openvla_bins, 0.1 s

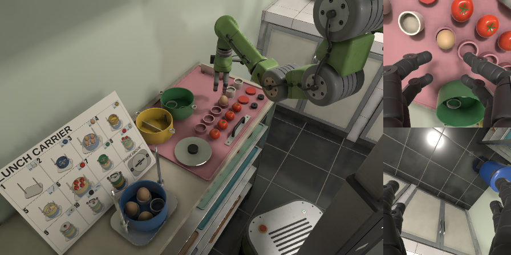R 755 -333 1238, 0 70 72, -100 -4 4, 126, tips 18 -74 147, 18 74 147, -18 74 147, -18 -74 147. L 117 -176 1196, -2 68 74, -10 73 -68, 42, tips 18 29 147, 18 -29 146, -18 -29 147, -18 29 146. Base. Camera 859, 0 -69 -72

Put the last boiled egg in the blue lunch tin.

128 128 128 128 128 128 255 128 128 128 128 128 128 128 128 128 128 128 128 128 133 134 128 128 128 84 128 128 128 128 128 128 128 128 128 128 128 128 128 128 128
